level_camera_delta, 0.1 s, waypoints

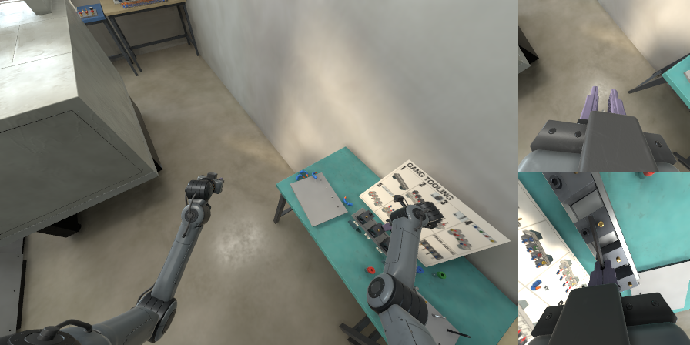R 583 797 183, 1 100 1, -97 1 -25, 5. L -188 691 367, 4 79 61, 97 12 -22, 22. Base. Head 15 60. Camera 1795, 0 86 51, 100 0 0

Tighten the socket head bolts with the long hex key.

R496504497499502501495 L499500500500500500500 B500500500 E497500
